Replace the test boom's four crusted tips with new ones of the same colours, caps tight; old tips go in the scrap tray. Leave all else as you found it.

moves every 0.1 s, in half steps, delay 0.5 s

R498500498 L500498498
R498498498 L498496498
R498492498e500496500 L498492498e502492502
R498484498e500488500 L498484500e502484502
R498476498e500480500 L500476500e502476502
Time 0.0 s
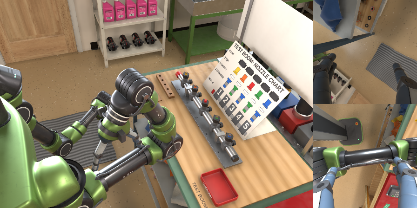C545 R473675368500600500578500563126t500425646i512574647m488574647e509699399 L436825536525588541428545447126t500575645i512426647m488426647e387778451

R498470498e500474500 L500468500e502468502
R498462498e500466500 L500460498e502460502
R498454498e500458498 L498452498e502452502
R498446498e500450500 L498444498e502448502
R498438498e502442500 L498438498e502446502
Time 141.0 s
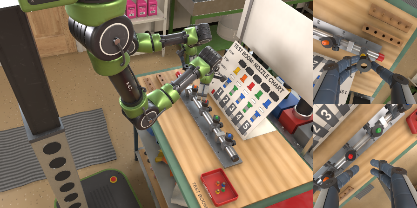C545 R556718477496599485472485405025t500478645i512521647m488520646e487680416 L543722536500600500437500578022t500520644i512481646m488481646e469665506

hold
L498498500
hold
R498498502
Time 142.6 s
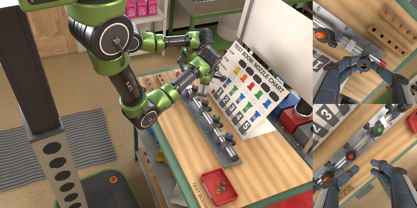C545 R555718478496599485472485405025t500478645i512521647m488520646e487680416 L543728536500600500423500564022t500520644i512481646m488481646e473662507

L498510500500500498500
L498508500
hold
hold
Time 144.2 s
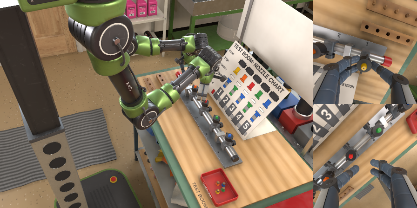C545 R555718478496599485472485405025t500478645i512521647m488520646e487680416 L543733536500600499455501589022t500520644i512481646m488481646e468666506

L500500500502578498500
L500500500500558498500
L500500500500542498500
L500500500500532498500
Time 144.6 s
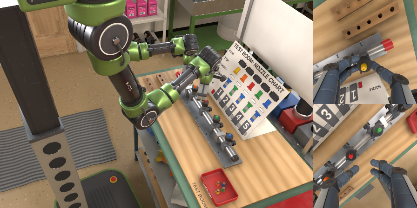C545 R555718478496599485472485405025t500478645i512521647m488520646e488680416 L544733536499600499529501596022t500520644i512481646m488481646e455674503

L500500500500522498500
L500500500500514498500
L500500500500510500500
L500500500500508500500
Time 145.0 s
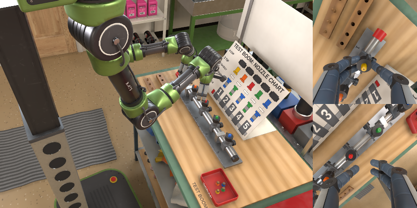C545 R555718478496599485472485405025t500478645i512521647m488520646e488680416 L544733536499600500567501574022t500520644i512481646m488481646e448677503

L500500500500508500500
L500500500500508498500
L500500500500508498500
L498500500500508500500
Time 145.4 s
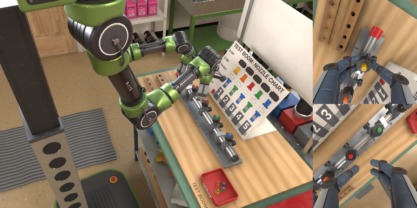C545 R555718478496599485472485405025t500478645i512521647m488520646e488680416 L544733536500600500576500565022t500520644i512481646m488481646e447678503

L500500500500508500500
L500500500500508500500
L500498500500508500500
L498498500500500500500
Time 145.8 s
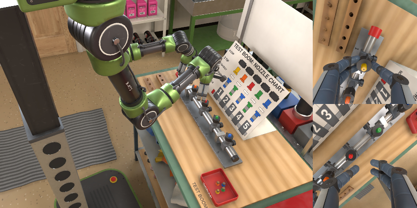C545 R555718478496599485472485405025t500478645i512521647m488520646e488680416 L544733536500600500579500561022t500520644i512481646m488481646e446678504

hold
hold
hold
hold
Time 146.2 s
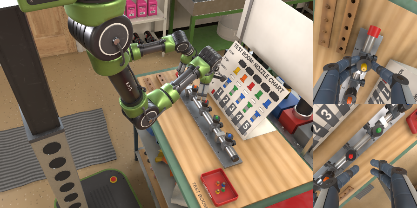C545 R555718478496599485472485405025t500478645i512521647m488520646e488680416 L544733536500600500582501558022t500520644i512481646m488481646e446678504

R482496494t500497500i500502499m500503500 Lt500480492i500518493m500518493
R467492489t500489500i500511499m500512500 Lt500492498i500508498m500508498
R453488482t500481500i500519500m500520501 L498496500t500501500i500499500m500499500
R448486479t500476500i500525500m500525500 Lt500502500i500498500m500498500
R446486479t500474500i500527500m500527500 Lt500503500i500497500m500497500
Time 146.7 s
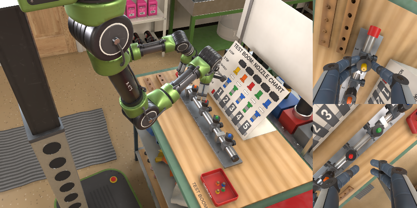C545 R555718478496599485472485405025t500478645i512521647m488520646e488680416 L544733536499600500581501558022t500520644i512481646m488481646e446678504

R443488481t500473500i500527500m500527500 L498496500t500503500i500497500m500497500
R447488481t500473500i500527500m500528500 L498478498t500511500i500489500m500489500
R455490484t500483500m500518499 L496454498t500518501i500482500m500481500
R469492489t500490499i500510499m500510499 L492420495t500524501i500476500m500476500
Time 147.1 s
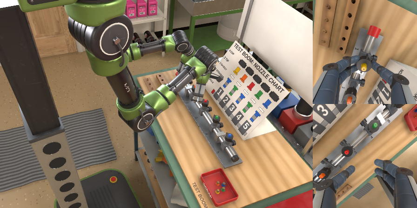C545 R550717476496599485472485405052t500465646i512534647m488534647e485681414 L544733536500600500581501558025t500522645i512479647m488479647e446678504

L481400492500500498500t500527500i500473500m500473500
Rm500501500 L453404482t500526500i500475500m500475500
L424426473t500524500i500477500m500477500
L412452468
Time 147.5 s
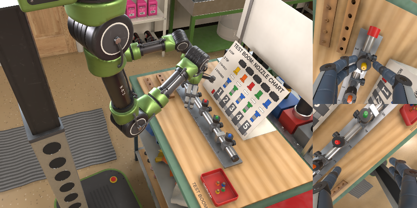C545 R542715473496599485472485405121t500431646i512569647m488569647e478683409 L544731536499600500581501558040t500529645i512472647m488472647e446678504

L420470471t500510499i500489499m500489499
L448484479
L473494490
hold
